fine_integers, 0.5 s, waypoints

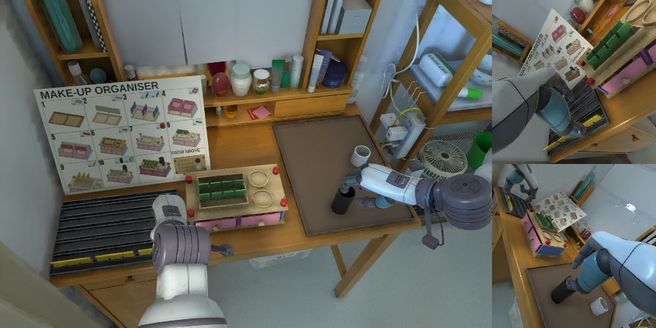R 531 -7 890, 38 8 -92, 80 48 37, 12, tips 21 35 153, 23 81 155, 9 55 93. L 630 456 852, 19 29 -94, -97 19 -14, 43, tips 22 -11 154, 22 -95 155, 8 -54 93. Base. Camera 223 442 1605, 55 -26 -79, -39 -92 4
53126,-703,88983,14172,24407,3831,1213,2146,3509,15341,2339,8072,15530,874,5451,9268,62961,45624,85215,-18033,21386,1496,4312,2152,-1133,15371,2158,-9528,15495,838,-5442,9292,0,0,0

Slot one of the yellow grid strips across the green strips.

53122,-716,88975,14198,24427,3782,1176,2163,3578,15259,2338,8063,15531,872,5445,9272,62149,47976,81803,-17654,20657,2189,1744,2150,-3033,15373,2368,-7919,15505,833,-5477,9325,-17,-38,2
